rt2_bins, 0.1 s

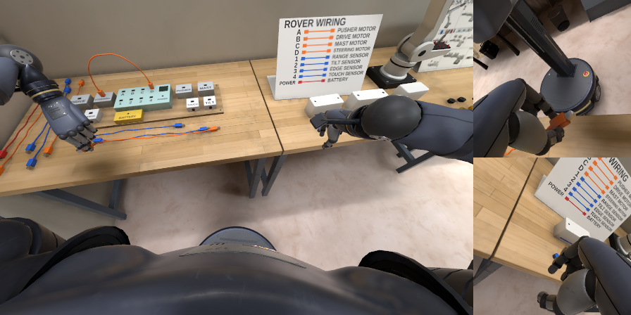R 440 -233 899, 1 -8 -100, 100 0 1, 17, tips 15 24 125, 15 69 126, 6 43 74, -10 40 66, -21 39 60. L 369 478 887, -1 0 -100, 74 68 -1, 3, tips 16 -35 124, 16 -60 125, 6 -45 62, -10 -43 56, -22 -42 51. Base. Camera 117 6 1297, 51 4 -86, 8 -100 0

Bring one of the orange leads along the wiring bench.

0 128 128 128 128 128 128 209 128 128 128 128 128 128 128 128 128 128 128 128 128 128 128 126 139 113 128 126 125 253 128 128 128 128 128 128 128 128 128 128 128 128 128 128 128 128 128 128
